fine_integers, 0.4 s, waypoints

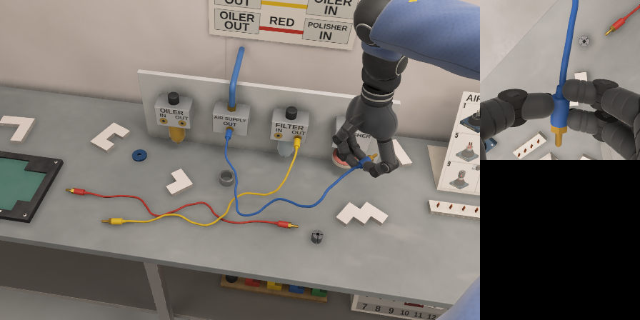R 727 -389 1184, -10 -9 -99, 71 70 -13, 8, tips 0 -16 157, 15 11 160, -15 17 160. Base. Camera 77 -196 1883, 66 8 -75, 16 -99 3
72659,-38944,118433,-11895,-28371,1850,787,0,-1636,15681,1517,1117,16007,-1517,1686,15957,0,0,0

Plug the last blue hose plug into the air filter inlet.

78055,-26775,112247,-6291,-30085,2894,0,0,294,14499,1517,-809,14823,-1517,-42,15044,2,17,6
